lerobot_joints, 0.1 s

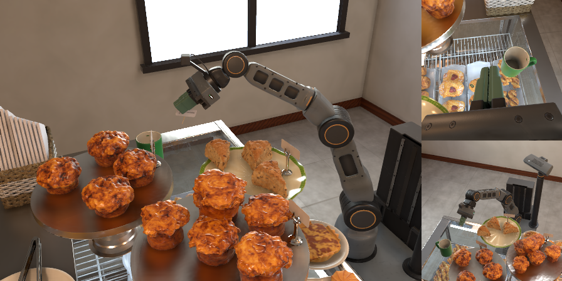R joints 29 14 49 18 64 149, 561 -213 223, 82 -13 -56, -4 -98 17, 0. Torso joints 503. Camera 824 757 711, -29 -81 -52, -93 36 -4
{"j1.pos": 28.6, "j2.pos": 14.2, "j3.pos": 48.7, "j4.pos": 18.1, "j5.pos": 63.7, "j6.pos": 148.8, "grip.pos": 0, "t1.pos": 503.1}

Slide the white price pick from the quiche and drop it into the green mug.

{"j1.pos": 32.1, "j2.pos": 17.5, "j3.pos": 49.7, "j4.pos": 19.2, "j5.pos": 57.6, "j6.pos": 153.4, "grip.pos": 0, "t1.pos": 503.1}
